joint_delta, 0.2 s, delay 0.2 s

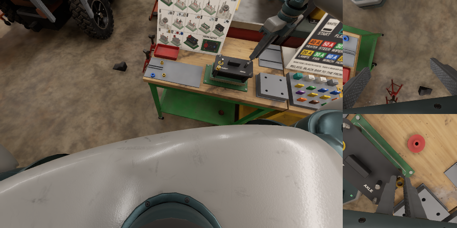R joints 79 77 -73 110 90 -97 -161, 501 -497 133, -1 0 -100, 24 -97 0, 16. L joints 107 39 -90 85 -78 102 -133, 657 267 294, 0 0 -100, 0 100 0, 128. Torso joints 683. Head -10 69. Camera 110 -11 555, 35 -6 -93, -17 -98 0

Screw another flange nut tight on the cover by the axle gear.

R498500500502499502502484
